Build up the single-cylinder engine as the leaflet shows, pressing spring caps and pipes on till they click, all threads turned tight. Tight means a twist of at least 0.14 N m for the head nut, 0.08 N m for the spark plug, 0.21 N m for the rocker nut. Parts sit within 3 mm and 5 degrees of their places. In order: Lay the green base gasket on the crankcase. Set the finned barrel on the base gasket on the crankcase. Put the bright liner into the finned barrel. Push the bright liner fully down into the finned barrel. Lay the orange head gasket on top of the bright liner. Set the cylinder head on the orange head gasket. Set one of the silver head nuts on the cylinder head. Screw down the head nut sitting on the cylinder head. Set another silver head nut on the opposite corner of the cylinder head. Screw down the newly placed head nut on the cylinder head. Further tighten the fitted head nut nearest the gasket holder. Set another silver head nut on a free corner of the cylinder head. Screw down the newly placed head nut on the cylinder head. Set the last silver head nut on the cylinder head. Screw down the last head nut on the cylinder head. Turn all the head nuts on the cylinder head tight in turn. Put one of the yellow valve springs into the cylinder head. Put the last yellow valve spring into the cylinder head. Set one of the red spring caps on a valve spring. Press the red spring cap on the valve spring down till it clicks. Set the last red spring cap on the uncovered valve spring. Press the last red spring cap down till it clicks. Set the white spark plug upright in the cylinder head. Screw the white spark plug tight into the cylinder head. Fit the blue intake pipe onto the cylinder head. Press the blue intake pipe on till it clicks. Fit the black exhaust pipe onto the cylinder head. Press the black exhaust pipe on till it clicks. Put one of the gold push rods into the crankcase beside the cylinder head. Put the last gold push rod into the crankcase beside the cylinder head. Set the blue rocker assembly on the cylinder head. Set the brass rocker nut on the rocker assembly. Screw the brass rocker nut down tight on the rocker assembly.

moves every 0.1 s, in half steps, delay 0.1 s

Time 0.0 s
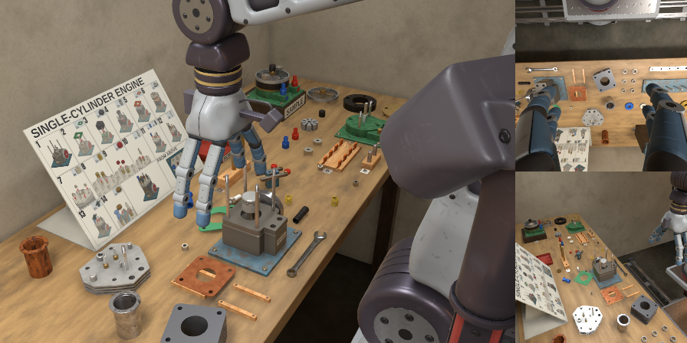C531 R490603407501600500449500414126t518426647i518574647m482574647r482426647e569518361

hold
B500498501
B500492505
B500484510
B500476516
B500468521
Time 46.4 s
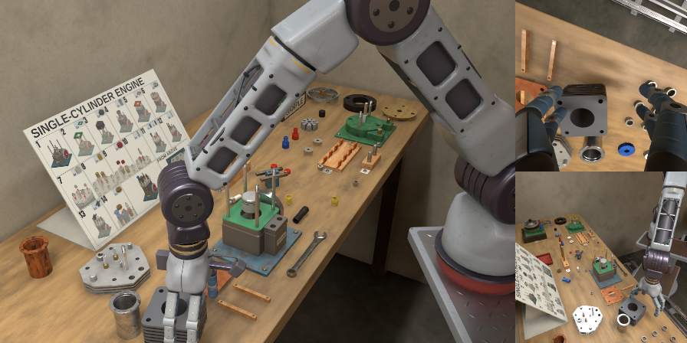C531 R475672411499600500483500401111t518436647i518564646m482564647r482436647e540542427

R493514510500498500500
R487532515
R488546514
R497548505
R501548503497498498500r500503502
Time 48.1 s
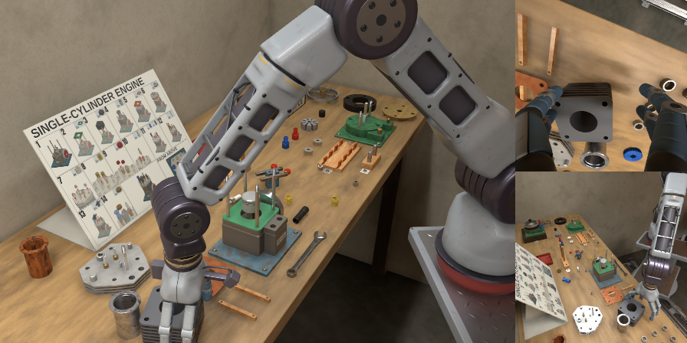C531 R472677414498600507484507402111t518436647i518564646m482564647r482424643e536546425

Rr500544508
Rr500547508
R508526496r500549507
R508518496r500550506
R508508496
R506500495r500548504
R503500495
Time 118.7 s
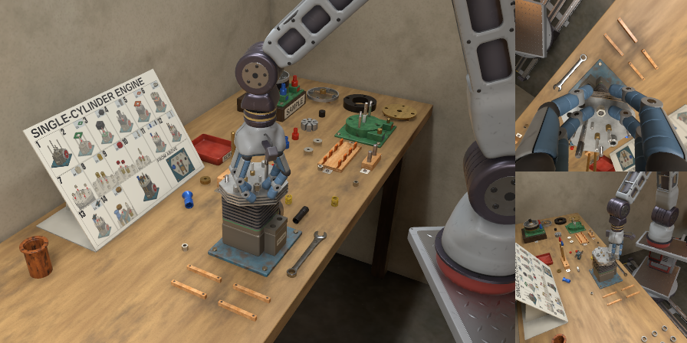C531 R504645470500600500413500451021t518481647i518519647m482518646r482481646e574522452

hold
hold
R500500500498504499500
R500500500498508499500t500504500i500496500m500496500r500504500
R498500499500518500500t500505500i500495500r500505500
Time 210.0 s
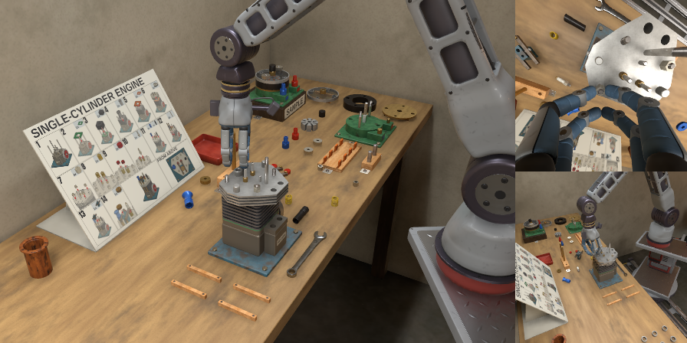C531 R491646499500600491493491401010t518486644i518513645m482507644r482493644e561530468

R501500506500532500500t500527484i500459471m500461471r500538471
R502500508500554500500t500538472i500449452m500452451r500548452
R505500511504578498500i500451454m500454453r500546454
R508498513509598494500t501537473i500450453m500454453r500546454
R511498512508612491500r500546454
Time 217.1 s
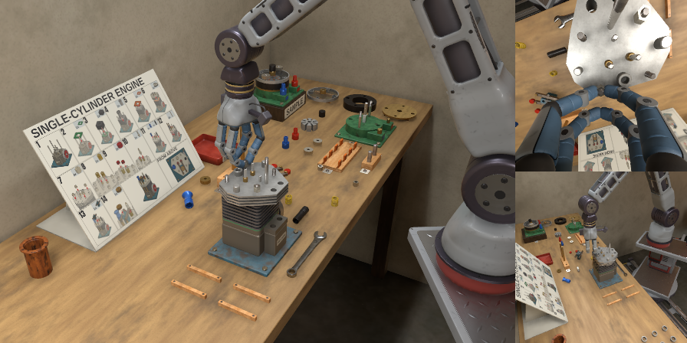C531 R493646502500600499415500448005t518489643i518511644m482503642r482495643e562529467

R518498503500624500500
R518498498500624500500i500453460m500457460
R518498495498624499500t500534477i500453461r500545460
R515498493498602499500m500457461
R506498495500556500500
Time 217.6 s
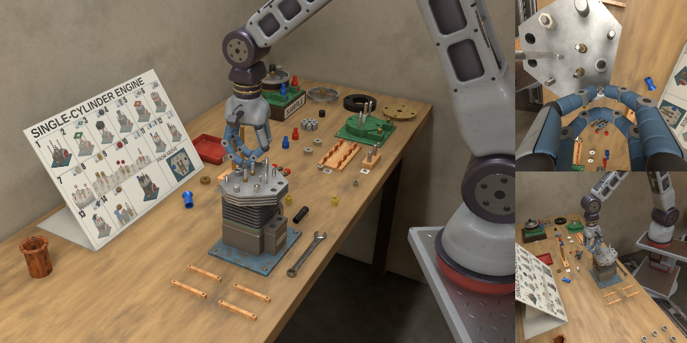C531 R498646502500600500418500557006t518489644i518511644m482503642r482494643e565527466

R501498498500518500500t500533477i500454462m500457462r500544461
hold
Rt500533478i500455464m500458463r500543463
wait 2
Rt501532479i500455465m500459464r500543464
hold
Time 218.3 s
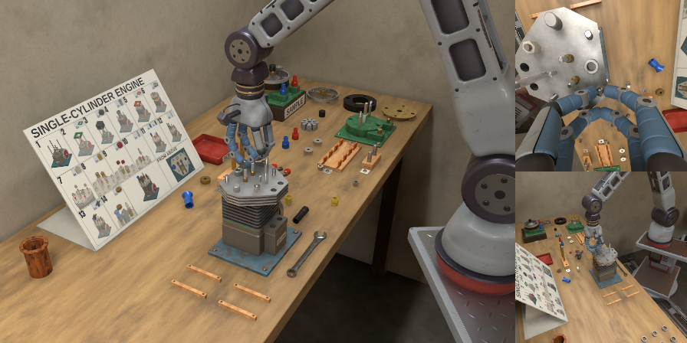C531 R498646502500600500423500564006t518489644i518510644m482503643r482494643e565527466

Ri500456466m500459465r500542465
hold
Rt500531479i500457467m500460466
Rt500526485i500463476m500466475r500535474
R497496501500494500500t500511495i500484493m500485492r500515492
R497496501500484500500t500499500i500499500m500499500r500501500
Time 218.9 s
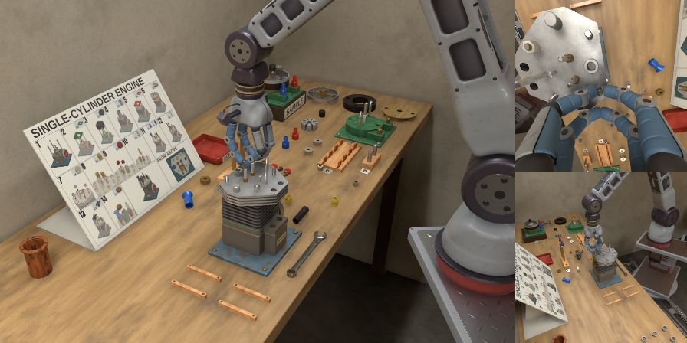C531 R498646502500600500423500563006t518488644i518510644m482503643r482494644e565527466

R493498503500452500500i500501500m500500499r500499500
R488500504500420500500m500500499
R483500503500396500500t500500499i500500499m500500499r500500499
R482500502500382500500
R481500499500376500500t500501499
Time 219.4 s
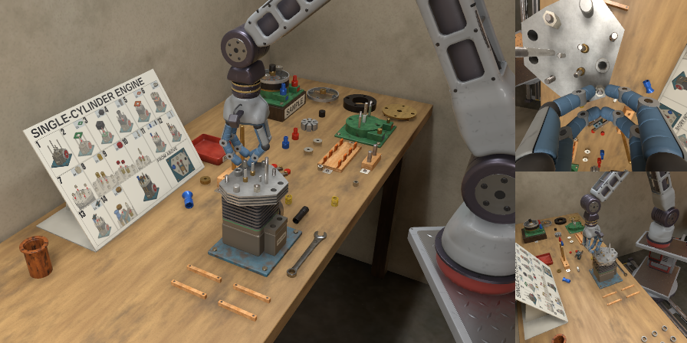C531 R495645503500600500400500506012t519485645i518513645m482506643r482492644e563528467

R483502496500378500500t500502499
R486500493495384507500
R490500490489390512500t500502500
R492500490489388509500
R493500485495382504500
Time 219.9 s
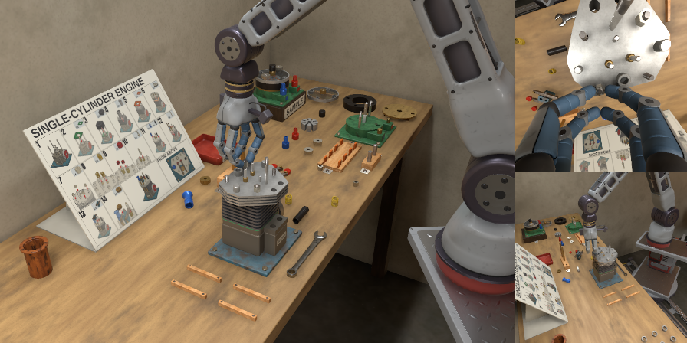C531 R491646501497600493454492411012t519486644i518514645m482506643r482491644e562529468

R495500487499408502500t500502499i500497499
R497500493500454500500i500496499
hold
Ri500496499
hold
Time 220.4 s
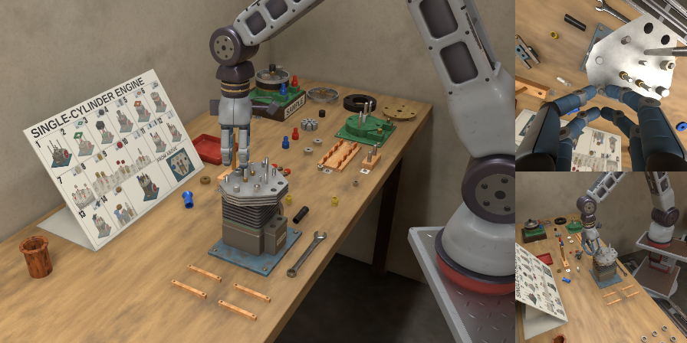C531 R491646499500600491494491401011t519487644i518514645m482506643r482491644e560530468

hold
Ri500496499
R502502501
Rt500501500i500495498
Rt500500499
Rt500499500
Ri500495498
R500500500500502500500t500494503i500502501m500506503r500496502
R501500503500508500500t500505499i500488496m500492497r500510496
R502500504500522500500t500523489i500466479m500469479r500533479
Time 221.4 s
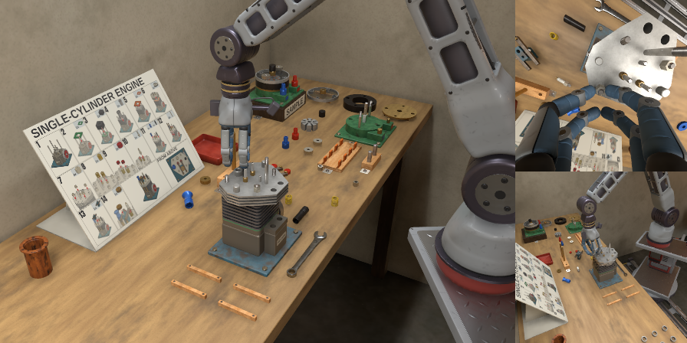C531 R491646499500600491491491401014t519484645i518513645m482508645r482491644e561530468

R503500509500554500500t500538474i500450457m500453455r500548456
R505500513501584498500t500536473i500450453m500454453r500546454
R508500513508600496500t500536473i500449453m500453453r500546454
R509498511512604489500t500535474m500453454r500546455
R512498508510610490500
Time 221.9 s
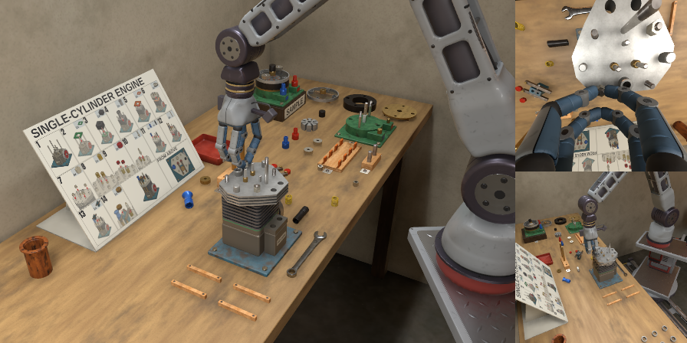C531 R493646502500600498422499437005t519489643i518511644m482504643r482495642e562529467

R514498507503618495500
R518498505501622498500
R519498501500624500500
R518498498500624500500
R516498494500622500500t500535475i500450455m500454455r500546456
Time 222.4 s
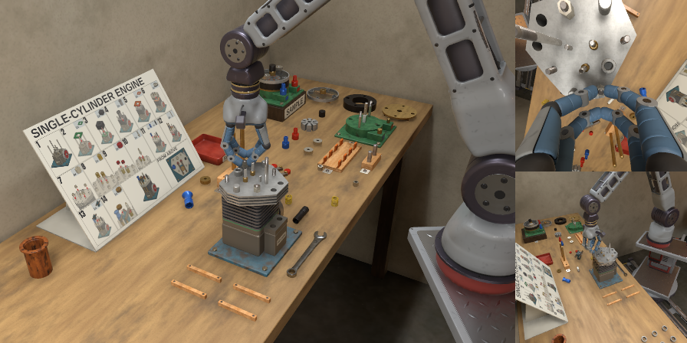C531 R497646503500600500405500530005t519489643i518511644m482504643r482495643e565528467

R512498494498584499500
R505498496498538499500t499534476i500452457m500455457r500545458
Rt499530480i500455464m500458464r500541465
R500498500500500500500t499526485i500460472m500464472r500536473
Rt500519491i500469482m500472482r500528483
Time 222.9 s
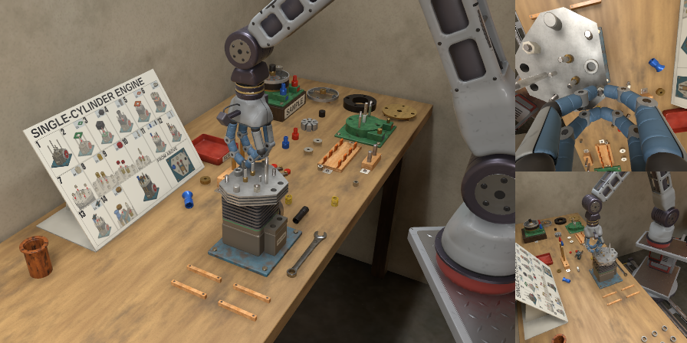C531 R498646502500600500423500564006t518488644i518510644m482504643r482495643e565527466

R500498500500494500500t500508497i500486494m500487494r500513494
R499498502500484500500t500500499i500499500m500499500r500501500
R495500504500454500500i500501500m500500499r500500499
R489500505500422500500t500500499m500500499
R485500504500398500500r500501499
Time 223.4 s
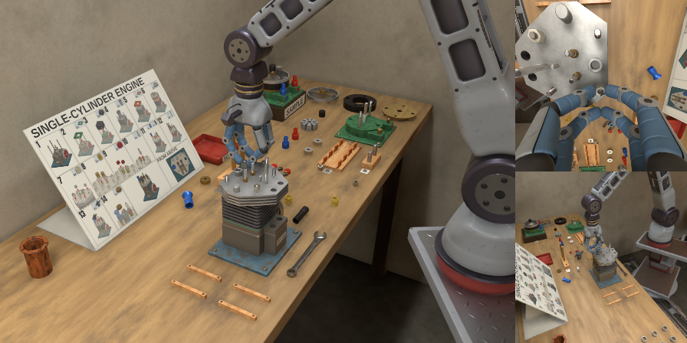C531 R497646503500600500404500528011t518486644i518513645m482506644r482493644e565528467

R482500502500384500500
R482500497500378500500i500498499
R482500495500376500500
R486500493497382505500t500502499
R488502492490388510500i500497498
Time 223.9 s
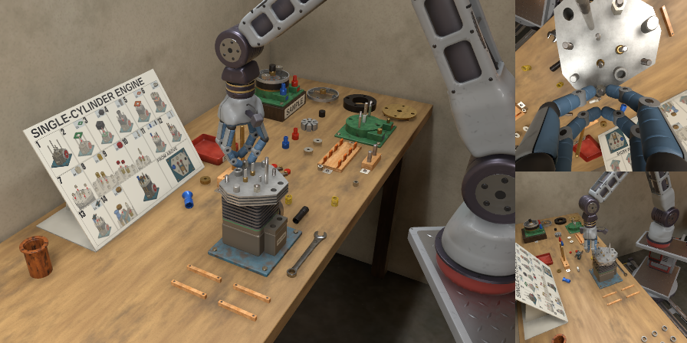C531 R493646502499600497429497430012t518486644i518514645m482507644r482493644e562529467

R492500490489390509500i500496498
R492500487494384505500t500502499
R495500487498404503500i500494498
R497500493500448500500
R499500497i500494498
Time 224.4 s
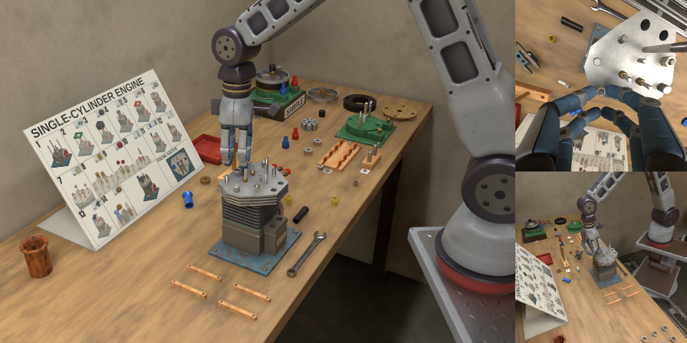C531 R491646499500600491494491401011t518487643i518514645m482507644r482493644e561530468

R500500500i500494498
Ri500494498
R501500503500504500500t500502500i500492497m500494498r500505498
R501500503500512500500t500519492i500469483m500471482r500528483
R501500506500534500500t500533479i500452461m500456460r500544461
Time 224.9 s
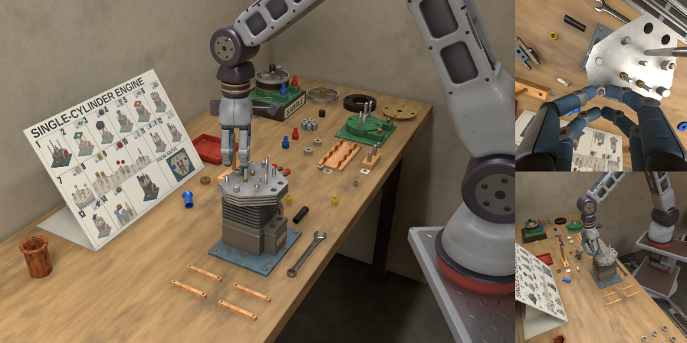C531 R491646499500600491491491401008t518488643i518513644m482505643r482494643e561530468

R505500511500568500500t500536473i500449453m500454452r500547453
R508498513504592498500t500536473i500449453m500453452r500548453
R509498511510602492500i500450455m500454454r500547455
R510498510511606491500i500449453m500453453r500547454
R513498509506614492500
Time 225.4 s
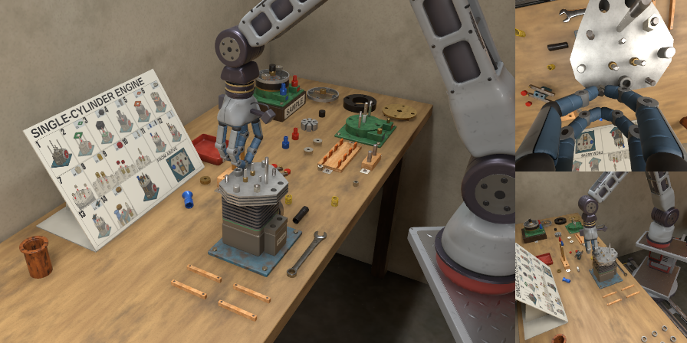C531 R493646502499600498423498436005t518490643i518511644m482504643r482495643e562529467

R517498507502620497500
R518498503501624498500
R517498500500624500500
R518498495498624499500
R515498493498610499500
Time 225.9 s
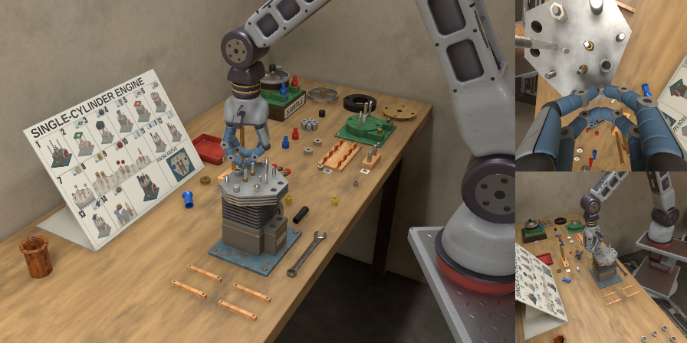C531 R498646502501600500412501548005t518489643i518511644m482504643r482495643e565528467

R508498496500566500500
hold
Ri500450455
hold
Rt500525485i500462475m500464473r500536474
R500498500498498499500t500506497i500489496m500490495r500510495
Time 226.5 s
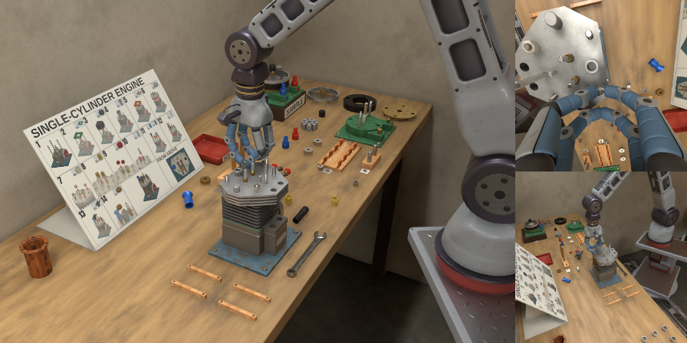C531 R499646502500600500423500563006t518489643i518511644m482504643r482495643e566527466

R499498502498494499500t500499500i500500501m500499500r500501500
R499498502500490500500m500500499r500500499
R497500501500476500500i500501499m500500499r500500499
R493500503500446500500t500501499i500500499
R488502504500414500500t500501499
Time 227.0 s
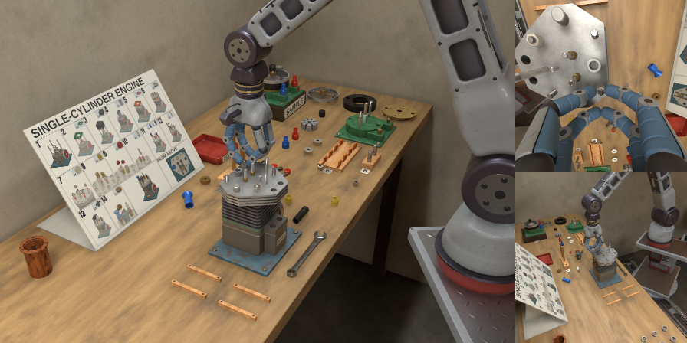C531 R497646503500600500408500539011t518486644i518513644m482506643r482492643e565528466

R483500503500392500500
R483500500500382500500
R482500497500378500500t500502499i500498499
R483500493499378502500
R486500493493384507500i500497499
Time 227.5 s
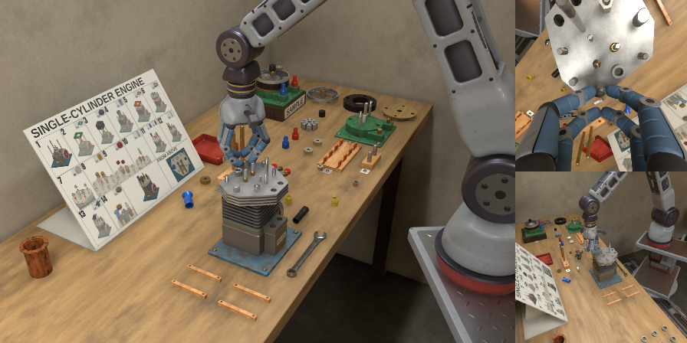C531 R493646502500600499421499439012t518486643i518514644m482506643r482492643e562529467

R488500492489390512500t500503499i500497499
R491500489489388509500i500497499
R494500484495386504500
R496500488500422500500i500496499
R499500494500466500500
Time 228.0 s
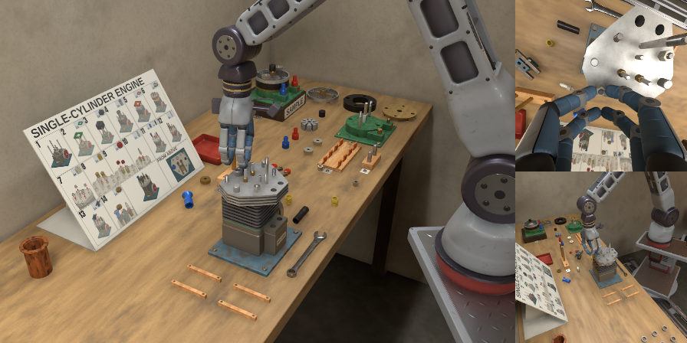C531 R491646499500600491491491401010t518487643i518513644m482506643r482492643e561530468

hold
Ri500496498
R499500502500502500500t500494503i500503501m500506503r500495503
R501500503500508500500t500508498i500483493m500486494r500514494
R502502504500518500500t500525487i500462476m500464475r500536475
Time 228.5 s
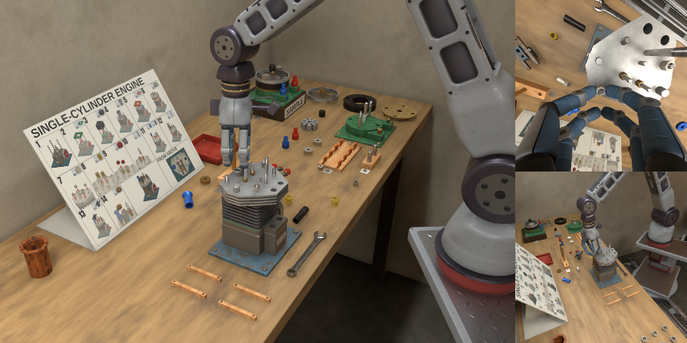C531 R491646499500600491492491401012t518485644i518513644m482507644r482492644e561530468

R503500507500546500500t500539472i500449453m500451451r500549451
R505500513501578498500t500536473m500454453r500546453
R508500513508598496500t500536473i500450454m500454453r500547454
R509498511513604492500t501535475i500450456m500454455r500546456
R510498510511610491500t501535475i500449455m500454454r500546455
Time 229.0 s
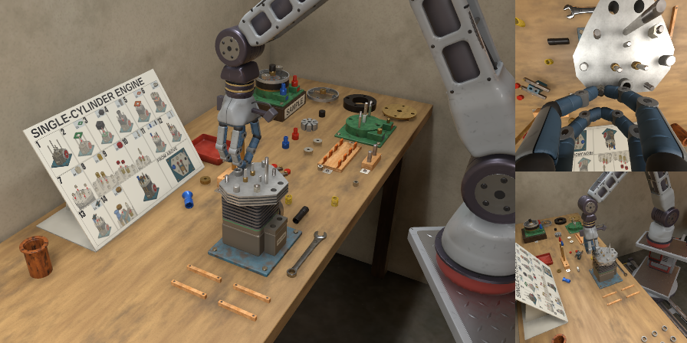C531 R493646502499600498425498434005t518489643i518511643m482504643r482495643e562529467

R514498507505618493500t501535474i500450454m500453453r500546454
R518498505499622497500
R520498502498624499500i500451455m500454454r500546455
R518498498500624500500
R519498494500624500500t500535474i500451456m500454455r500546456
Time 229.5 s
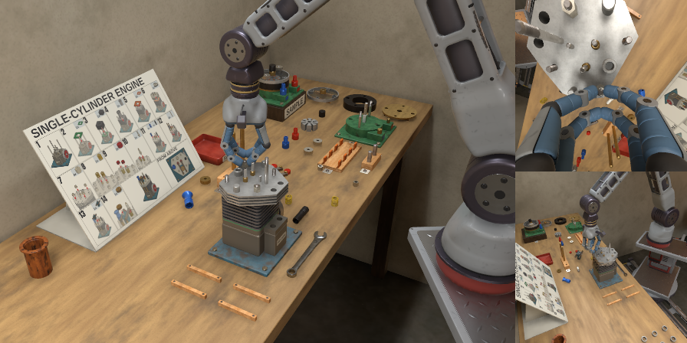C531 R497646503500600500404500527005t519489643i518510643m482504643r482495643e564528467

R513498492500592500500
R505498496498546499500
hold
R500498500
hold
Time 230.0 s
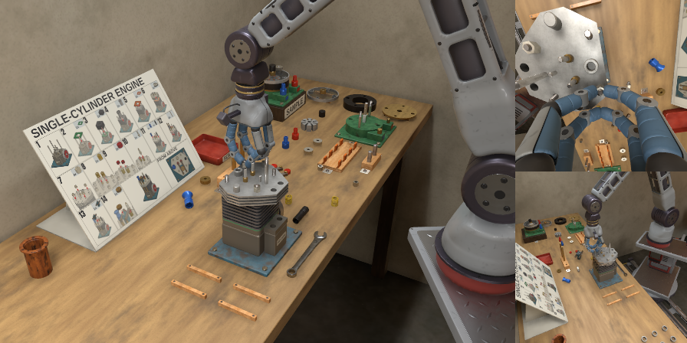C531 R498646502501600500423501564005t519489643i518510643m482504643r482495643e565527466

hold
hold
R498496499
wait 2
R498496499500498500500t500526484i500461473m500464472r500536472
R498496499500496500500t500508496i500487494m500487494r500512494
R498496499500494500500t500499500i500499500m500499500r500501500
R498498499500488500500i500501500m500500499r500500499
R496498502500468500500m500500499r500500499
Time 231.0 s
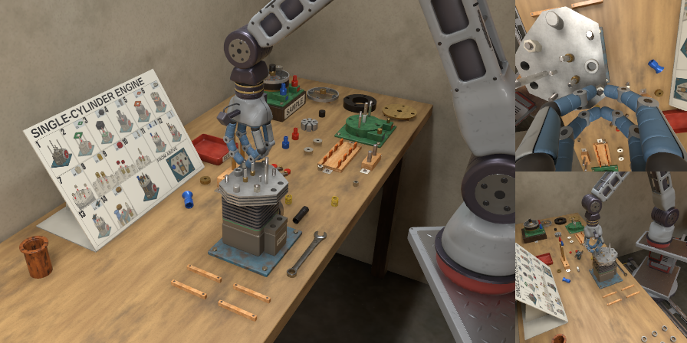C531 R498646502501600500418500558010t519486644i518513645m482506644r482493644e565527466

R493500503500444500500t500500499i500500499m500500499
R488500504500414500500t500499500i500500499m500501500r500499500
R483500503500392500500t500499500
R482500502500380500500t500499500
R482502497499378502500
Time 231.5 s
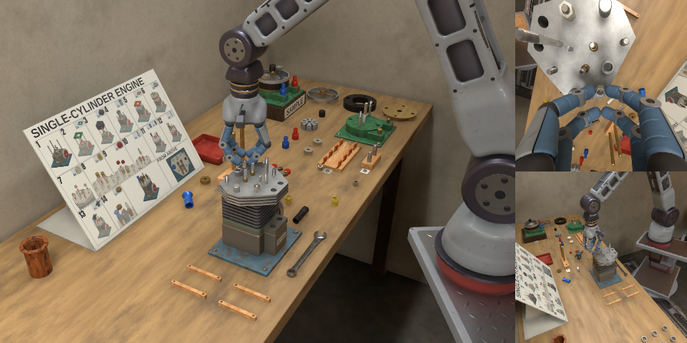C531 R495645503500600500401500486013t519485644i518513644m482507644r482492644e563528467

R485502494497380505500
R487500491494386508500
R490498490493384507500t500501500
R492500487491384506500
R494500491493418503500
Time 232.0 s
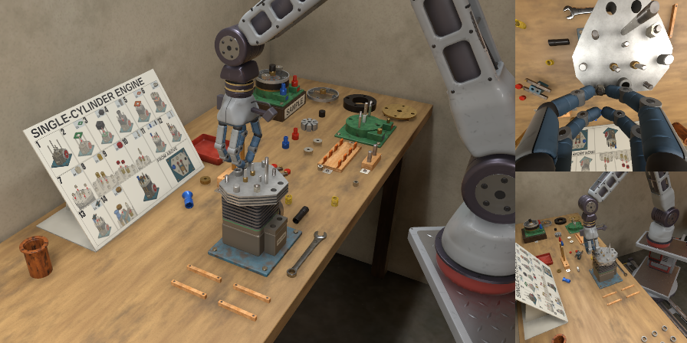C531 R491645500498600493463492407013t519485644i518514644m482507644r482492644e562530468

R499500494497464501500
R498500499
Rt500501500
R500500500500500500500
hold
Rt500494503i500503503m500503503r500497503
Ri500501503m500501503r500499503
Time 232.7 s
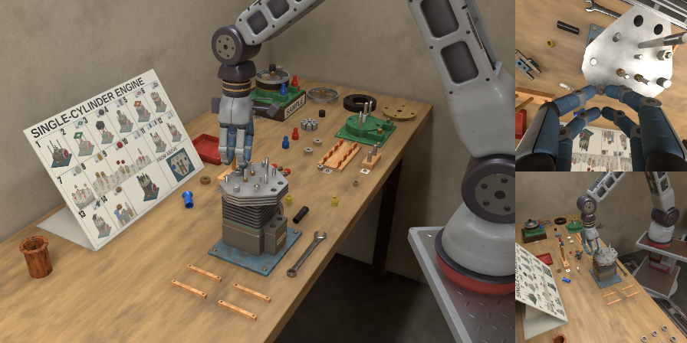C531 R491645499499600491479491403012t519486644i518514644m482507644r482492644e561530468

Rt500495502
Ri500497501m500496501r500503501
Ri500495500m500495500r500505500
Ri500495500r500505500
Ri500494500r500504500
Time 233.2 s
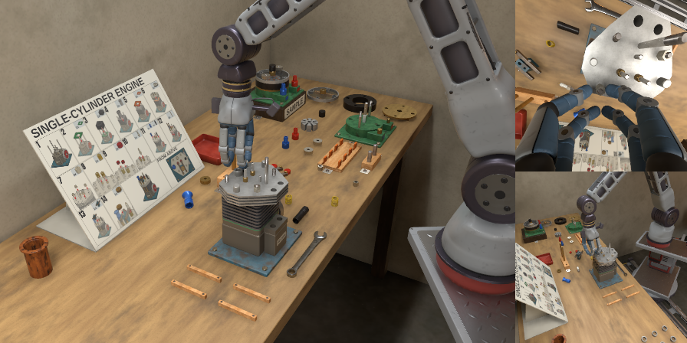C531 R491645499499600491479491403016t519480646i518513647m482506647r482492647e561530468

Rt500513495i500480490m500480489r500519489
Rt500531484i500459471m500459468r500540469
Rt500541471i500447446m500448443r500551444
R501500503t500538472i500448446m500448442r500551444
hold
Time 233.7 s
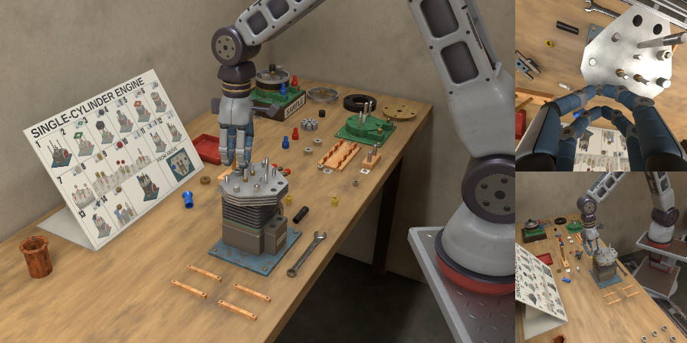C531 R491646499499600491479491403005t519488643i518509646m482504646r482496645e561530468

Rt500536474i500447446m500448443
hold
hold
R503498507500530500500
R505500511503562499500
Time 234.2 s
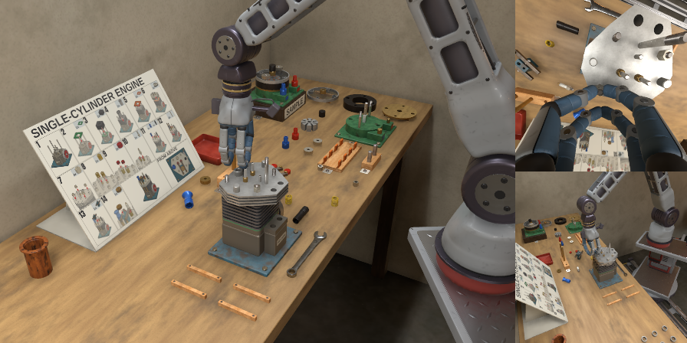C531 R491646499499600491477491403005t519488643i518510646m482504645r482496645e561530468

R508500510507578497500
R507500507510578492500
R507500507508580491500
R510500507506580492500
R513498506503578495500
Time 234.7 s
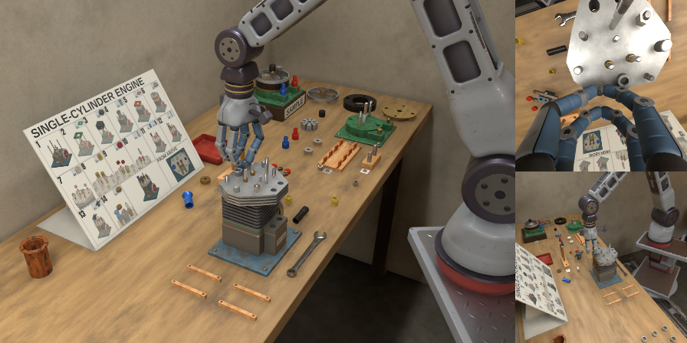C531 R493646502499600499416499446005t519488643i518510646m482504645r482496645e562529467

R511498505502576497500
R511500502501566498500
R509500501500556500500
R510498500500546500500
R508498498498540499500
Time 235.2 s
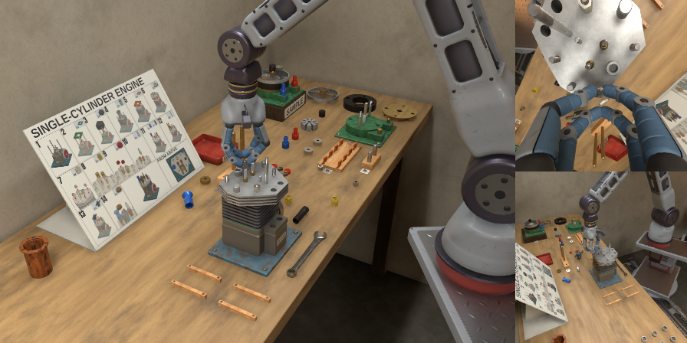C531 R495646503500600500400500499005t519488643i518510645m482504645r482496645e564528467

R507500500499536497500
R506500499499532497500
R504498498500520500500
hold
hold
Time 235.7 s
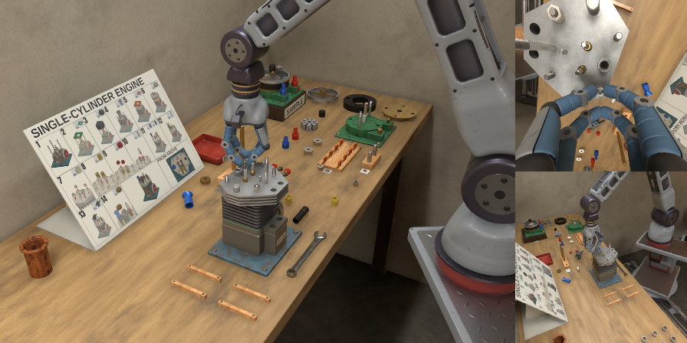C531 R496646503500600500402500522005t519488643i518509645m482504645r482496645e564528467

hold
Rt499520490i500466479m500466477r500533478
R501498498499496497500t500499500i500499500m500499500r500501500
Ri500500501m500500501r500500501
Ri500500499m500500499r500500499
R500500500500496500500t500500499i500499499m500500499r500501499
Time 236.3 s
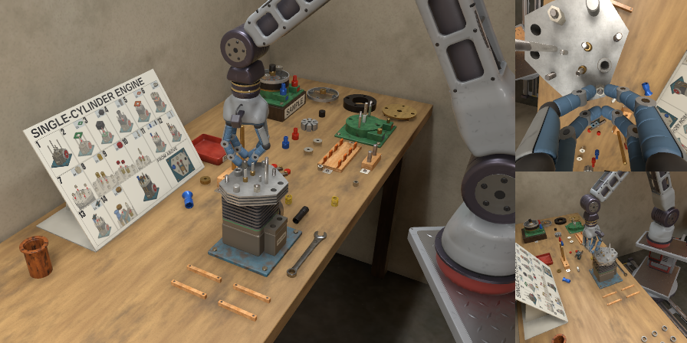C531 R496646503501600500402501520010t519486644i518513647m482507647r482493647e564528467

R498500499500492500500t500499500i500499499r500500499
R497500501500482500500t500495500i500503499m500504499r500496499
R496500499500466500500t500491502i500507499m500508500r500491500
R490500500500432500500i500508499m500511500r500489500
R485500497500400500500t499495502i500506500m500510500r500490501
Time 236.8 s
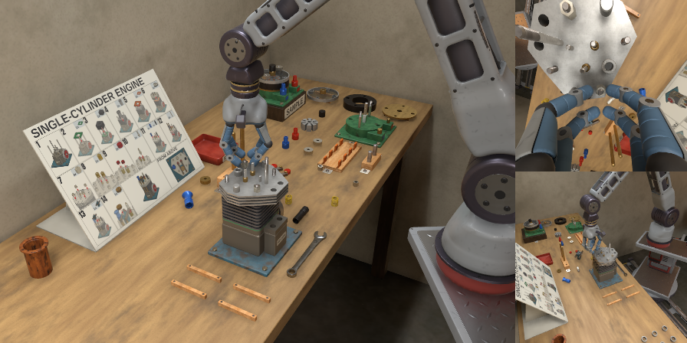C531 R495645503500600500400500493023t519478645i518518646m482513646r482487646e564528467

R483502493498384503500i500502501m500507500
R486500493497390505500t500500501
R491500496498428503500t500502501
hold
Rt500501500
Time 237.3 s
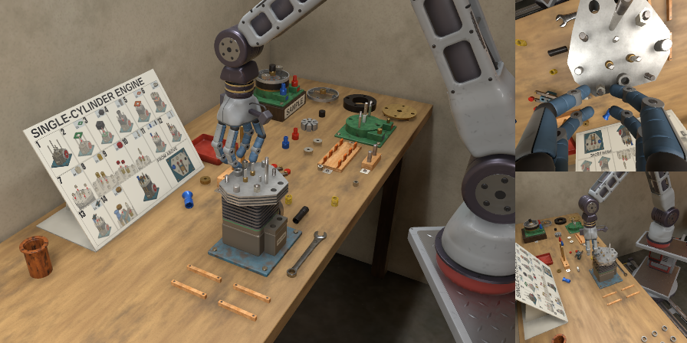C531 R492646501499600498431498428026t519478647i518520646m482520646r482481646e562529467

R500500500t500503499i500497499m500497499r500503499
Rt500516494i500478491m500478491r500522491
Rt500531484i500458474m500458475r500542475
Rt500541472i500448455m500449456r500551455
Rt500534476i500454460m500460466r500540465
Rt500531481i500460472m500465474r500535473
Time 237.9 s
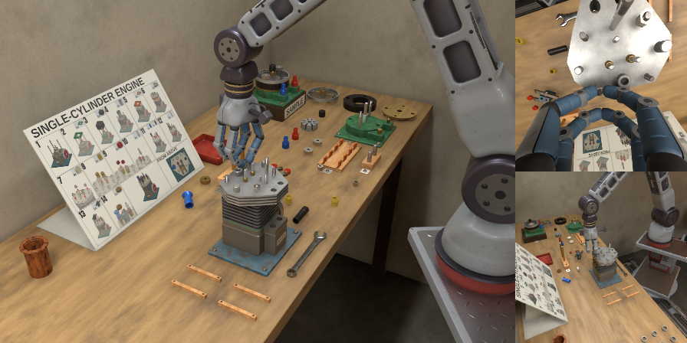C531 R492645501499600498430497428000t519492641i518508642m482505640r482496640e562529467

Rt500524485i500461471m500466476r500534475
Rt500525484i500460469m500465474r500535473
Rt500526483i500460468m500464472r500536472
Rt500527482i500459466m500463470r500537470
R502508501502504501500r500538469
R505508503503530499500t500528481i500458464m500462469r500538468
R508508506503560495500t500528480i500457463m500461468r500539467
